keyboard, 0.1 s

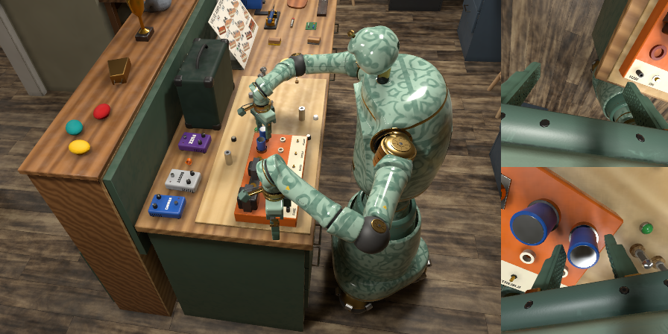R -42 1170 1280, -1 100 -1, -55 0 84, 52. L -10 1036 752, 0 100 0, 5 0 100, 110. Base. Camera 2079, -6 73 68, 100 8 0

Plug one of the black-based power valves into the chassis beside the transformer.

R> r1
